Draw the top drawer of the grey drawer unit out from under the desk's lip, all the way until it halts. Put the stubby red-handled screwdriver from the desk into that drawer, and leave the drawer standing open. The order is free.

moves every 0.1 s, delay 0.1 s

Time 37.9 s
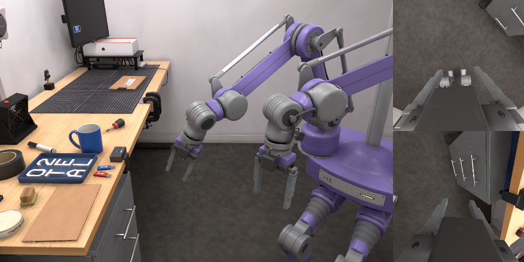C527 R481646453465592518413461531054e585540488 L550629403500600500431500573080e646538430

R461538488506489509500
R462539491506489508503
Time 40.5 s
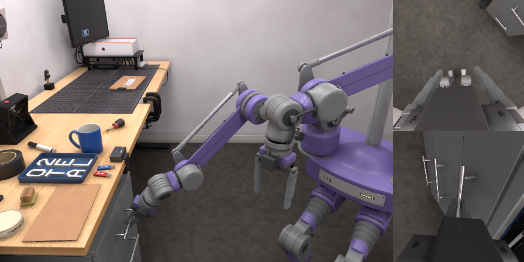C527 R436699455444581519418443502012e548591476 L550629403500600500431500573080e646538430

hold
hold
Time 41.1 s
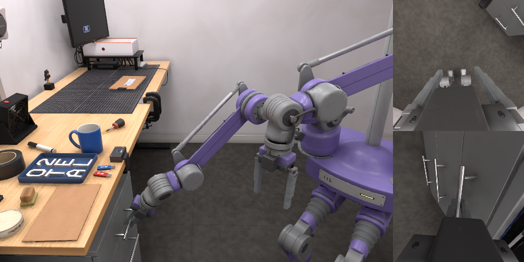C527 R436699455444581519418443502012e548591476 L550629403500600500431500573080e646538430

R515504499500500498500
R529505499500500495500
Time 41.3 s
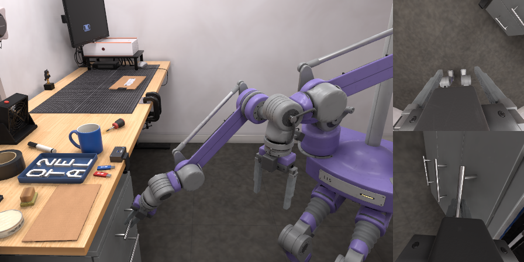C527 R437699455444581519418443502012e549591476 L550629403500600500431500573080e646538430

R540505498500500493500
R548505498500500491500
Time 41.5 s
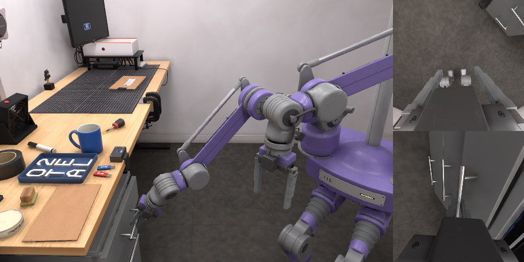C527 R444699454447582519416445502012e550587475 L550629403500600500431500573080e646538430

R551505498500500490500
R553505498500500490500
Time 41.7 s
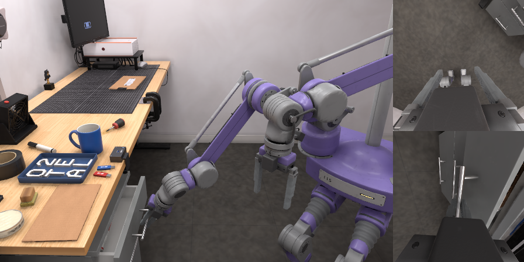C527 R454699454451585518413450502012e553582475 L550629403500600500431500573080e646538430

R553505498500500490500
R553505498500500491500
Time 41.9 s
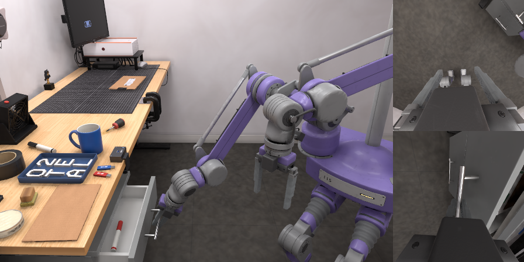C527 R466699454457588518410456502012e556576474 L550629403500600500431500573080e646538430

R553505498500500491500
R553505498500500490500
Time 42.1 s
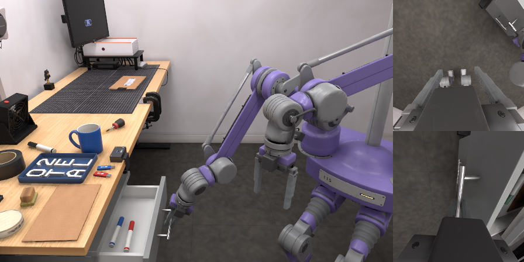C527 R477699454462591518408461502012e559572474 L550629403500600500431500573080e646538430

R553505498500500490500
R553505498500500491500
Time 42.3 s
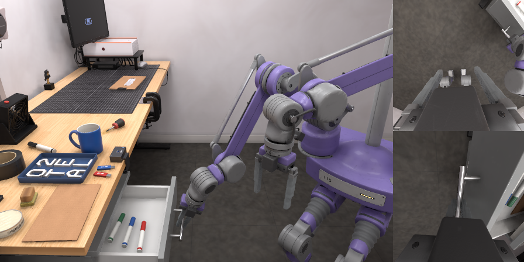C527 R488699453468593518406467503012e562568473 L550629403500600500431500573080e646538430

R553504498500500491500
R553504498500500491500
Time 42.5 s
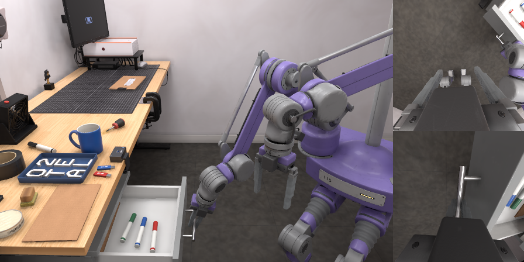C527 R499699453473595518404472503012e565565473 L550629403500600500431500573080e646538430

R553504498500500491500
R554504498500500490500
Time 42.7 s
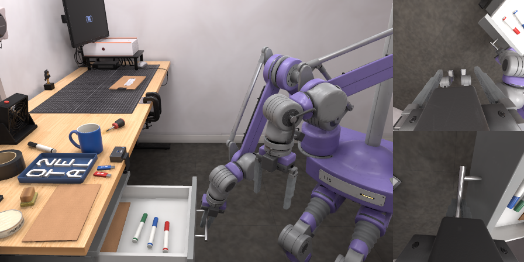C527 R510700453479596518402478503012e568562472 L550629403500600500431500573080e646538430

R554504498500500490500
R553503498500500491500
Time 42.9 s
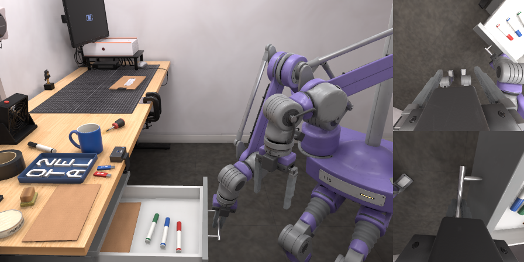C527 R521700452485597518401485503012e570560472 L550629403500600500431500573080e646538430

R553503498500500491500
R550503498500500492500
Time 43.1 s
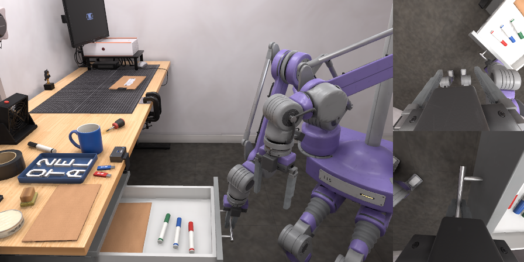C527 R532700452491598518400491503012e573558471 L550629403500600500431500573080e646538430

R545503498500500492500
R535503498
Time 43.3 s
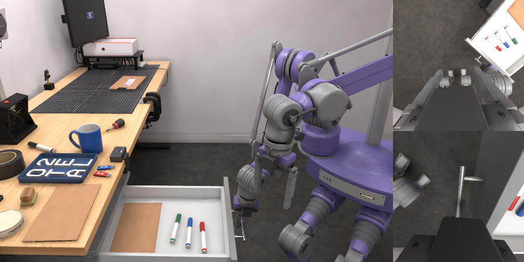C527 R543700452496598518400496503012e575556470 L550629403500600500431500573080e646538430

R525502499500500497500
R516502499
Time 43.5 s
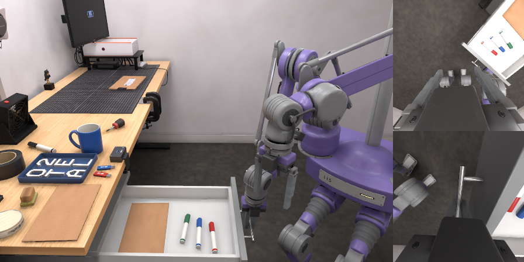C527 R549700452499598518400498503012e577556469 L550629403500600500431500573080e646538430

R511502499
R507502499
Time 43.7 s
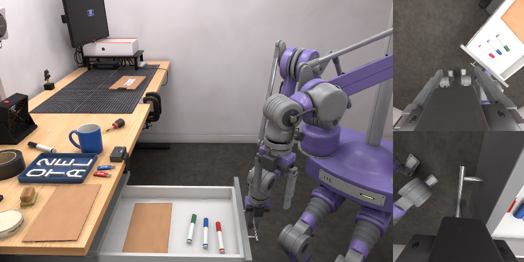C527 R552700452500598518400499503012e578555468 L550629403500600500431500573080e646538430

hold
hold
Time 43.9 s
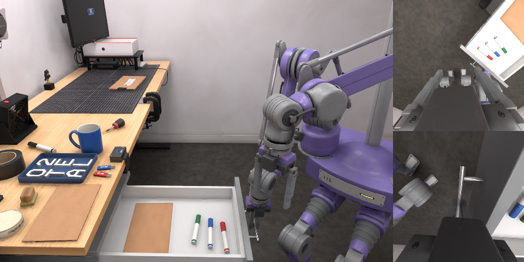C527 R552700452499598518400499503012e578555468 L550629403500600500431500573080e646538430

hold
hold
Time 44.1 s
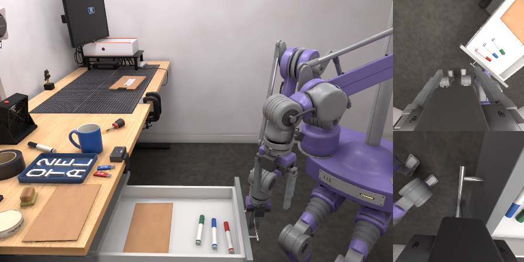C527 R552700452499598518400499503012e578555468 L550629403500600500431500573080e646538430

hold
R504502499499500499514
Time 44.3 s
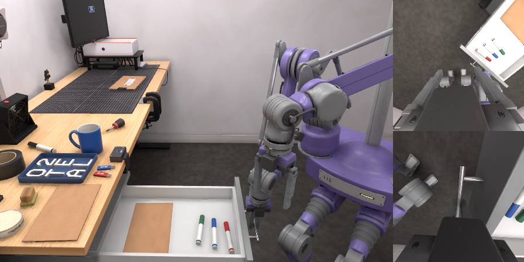C527 R552700452499598518400499503012e578555468 L550629403500600500431500573080e646538430

R503502499
R502502500500500499500
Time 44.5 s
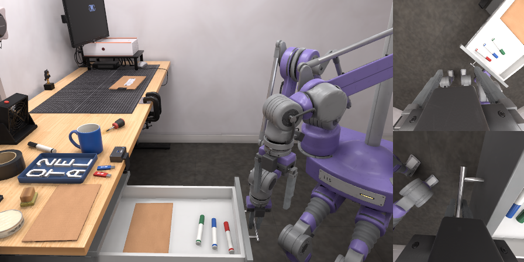C527 R553700451500599517400499503023e578555468 L550629403500600500431500573080e646538430

R500499500
R500492501
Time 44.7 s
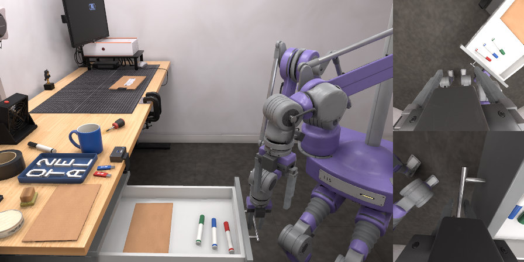C527 R553701451500598517400500503026e578556468 L550629403500600500431500573080e646538430

R501483502
R501470503
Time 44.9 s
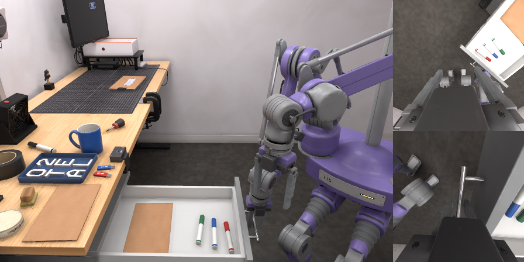C527 R553698452501598517400500503026e579554469 L550629403500600500431500573080e646538430

R501458503
R501451504499501501500
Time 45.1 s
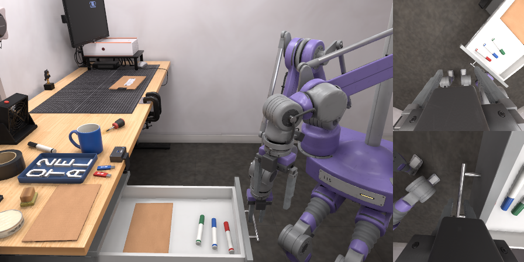C527 R553690452501598517400500503026e582549473 L550629403500600500431500573080e646538430

R500449505498502501500
R495450510496503502500
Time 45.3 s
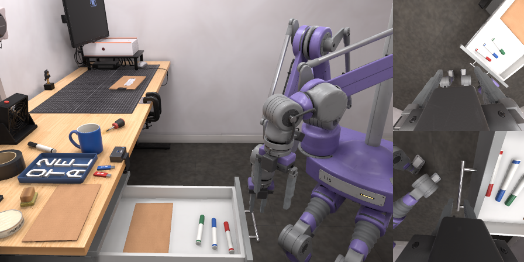C527 R553679453500599517400500504026e589541480 L550629403500600500431500573080e646538430

R488453515495505503505
R478460522494506503500
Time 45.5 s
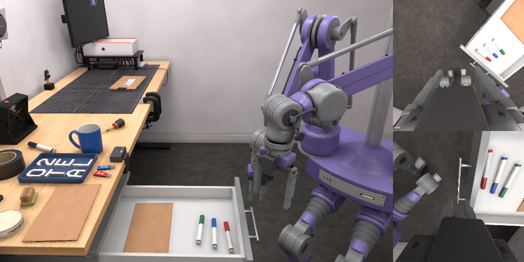C527 R552668456499599513400498506026e598535490 L550629403500600500431500573080e646538430

R470468527494506503511
R465475531494506504500
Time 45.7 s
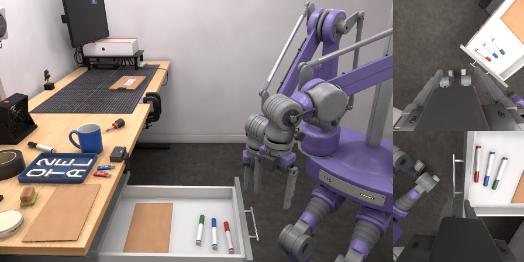C527 R546660461498600509401497511035e605531497 L550629403500600500431500573080e646538430

R464479532494506504506
R463480532494506504500
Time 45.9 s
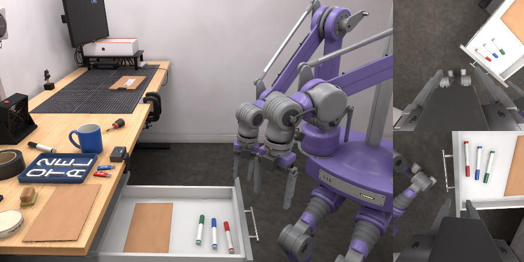C527 R539655468496600504401495516042e610529501 L550629403500600500431500573080e646538430

R463481533494506505506
R463481533493507505500
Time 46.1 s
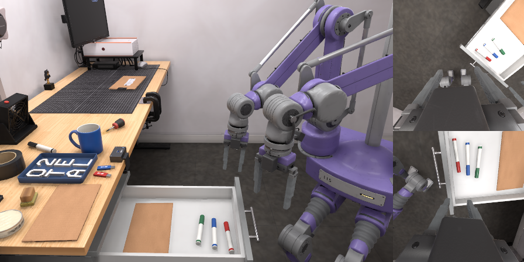C527 R530650475493600499402493521048e612529502 L550629403500600500431500573080e646538430

R463480533493507504507
R463480533494507504500
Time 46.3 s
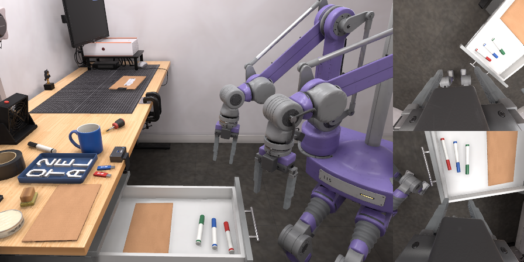C527 R522646482490599494404492527055e613529502 L550629403500600500431500573080e646538430

R463481532493507505506
R463480532493507505500
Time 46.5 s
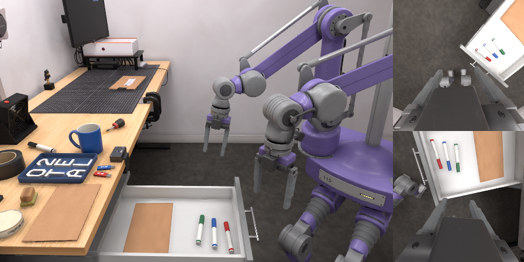C527 R514642489486599490406490532061e612529501 L550629403500600500431500573080e646538430

R463480533493507504506
R463480533493507504500
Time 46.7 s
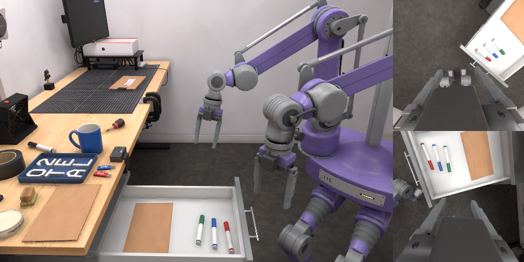C527 R506637496483597485408489538067e609529501 L550629403500600500431500573080e646538430

R462480532493508504500
R462480532493508504500
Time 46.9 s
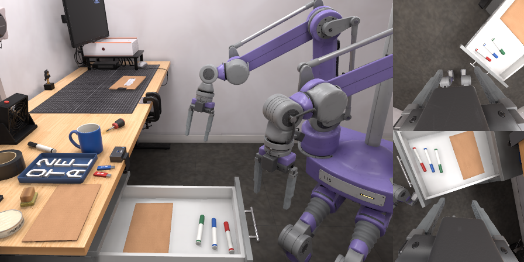C527 R498633504479596480410489543068e605530501 L550629403500600500431500573080e646538430

R463480533493507504500
R462481533493507504500
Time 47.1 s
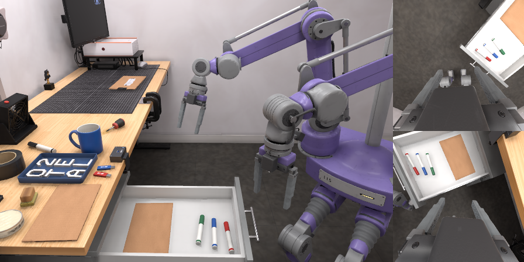C527 R489628511475594476413489549068e600531503 L550629403500600500431500573080e646538430

R461481532493507504505
R461481531494506505500
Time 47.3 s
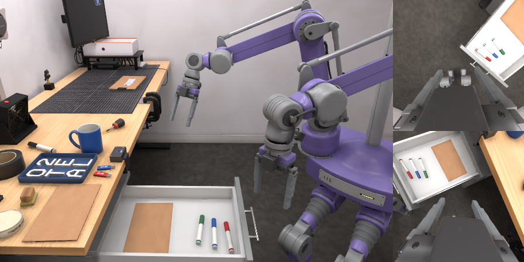C527 R481624518471592473416490554068e594533505 L550629403500600500431500573080e646538430

R460482530494506504500
R458483529494507504497
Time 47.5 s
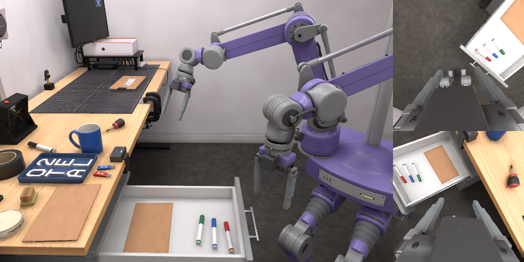C527 R472620525467589470419490558073e588535508 L550629403500600500431500573080e646538430

R457484528494507504500
R456485527494506504500
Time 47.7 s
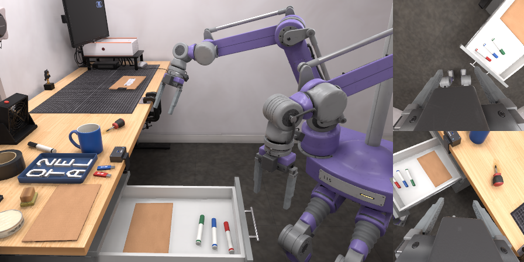C527 R463616531463587467423491563071e581538512 L550629403500600500431500573080e646538430

R454488524495505503500
R451493520495505503500
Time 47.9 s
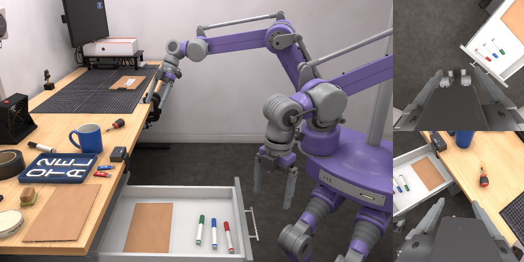C527 R453613537460585465426492566070e575542517 L550629403500600500431500573080e646538430

R450498516496504503500
R453508509498502502500
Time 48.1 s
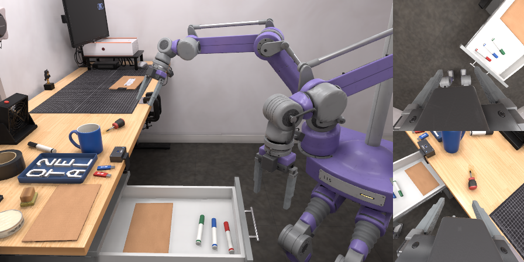C527 R442611541457583464428493569070e567549522 L550629403500600500431500573080e646538430

R460516502
R472518497500501501500
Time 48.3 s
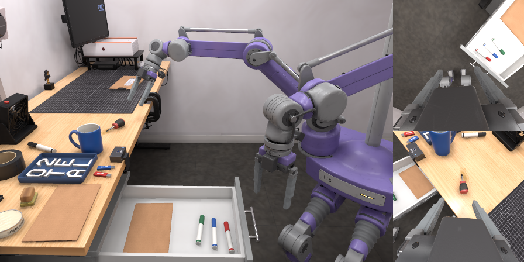C527 R432614543457582463428494570070e558558527 L550629403500600500431500573080e646538430

R485515496
R494509497
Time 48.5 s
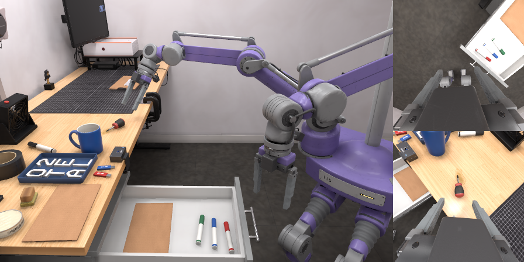C527 R427618542456582463429494570070e553566529 L550629403500600500431500573080e646538430

hold
hold
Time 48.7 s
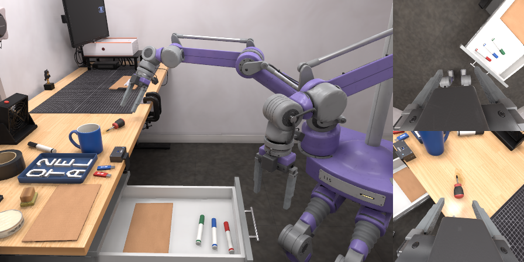C527 R426619541456582463429493570070e552568529 L550629403500600500431500573080e646538430

hold
R498504498500500500493
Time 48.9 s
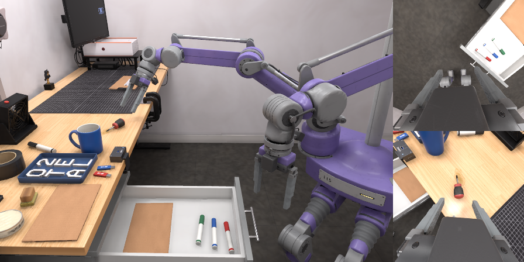C527 R426619541456582463429493570070e552567529 L550629403500600500431500573080e646538430

R495509495500501500484
R489517491500503500500
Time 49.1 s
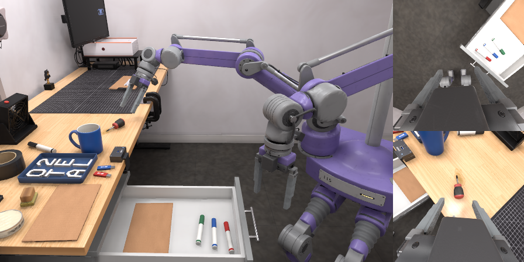C527 R426621541456582463429493570067e552568529 L550629403500600500431500573080e646538430

R486523489500504500500
R486525489
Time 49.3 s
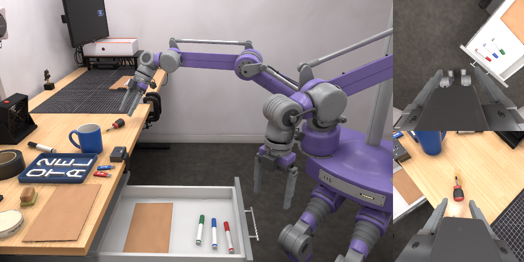C527 R423625538455582464431493572054e550569528 L550629403500600500431500573080e646538430

R488522490
R491516493
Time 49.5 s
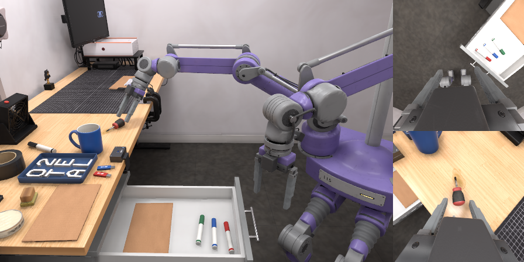C527 R420630536454582465432493573054e548572528 L550629403500600500431500573080e646538430

R494511495500500500471
R496507497
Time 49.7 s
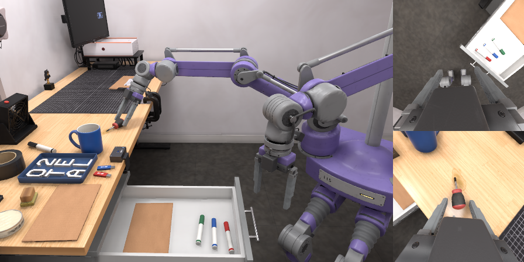C527 R418633535454582465432493573054e547576528 L550629403500600500431500573080e646538430

hold
R499501500
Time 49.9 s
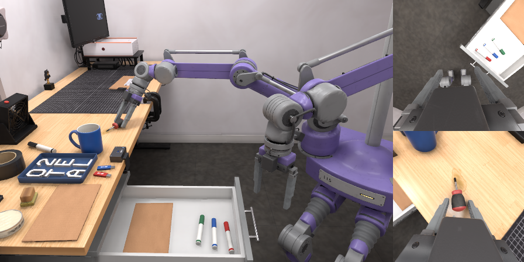C527 R417635534454582465432493573040e546577528 L550629403500600500431500573080e646538430

hold
hold
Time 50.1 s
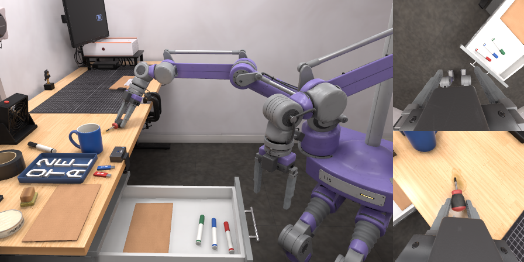C527 R417635534454582465432493573037e546578528 L550629403500600500431500573080e646538430

hold
hold
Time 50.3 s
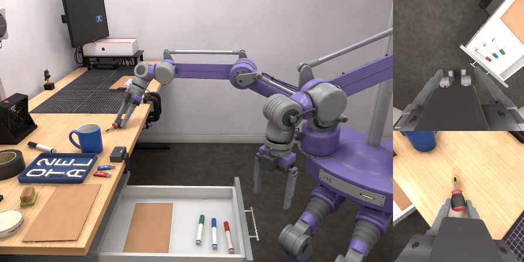C527 R417635534454582465432493573037e546578528 L550629403500600500431500573080e646538430

R502493501
R504484502
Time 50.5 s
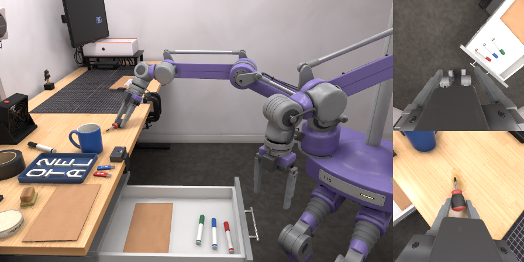C527 R417634534454582465432493573037e546578528 L550629403500600500431500573080e646538430

R509471502
R515462499
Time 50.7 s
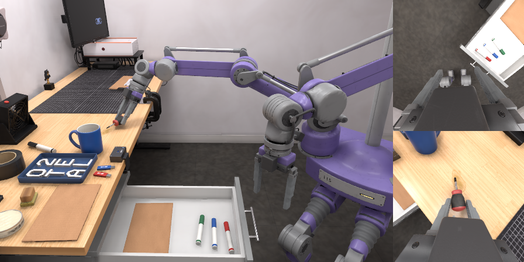C527 R419630535454582465432493573037e547576528 L550629403500600500431500573080e646538430

R524464490
R531472479
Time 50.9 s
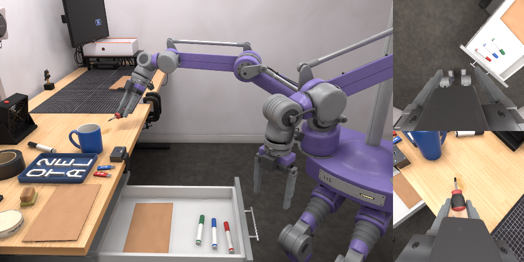C527 R422621534454582465432493573037e549570527 L550629403500600500431500573080e646538430

R535485469
R536496463500499500500
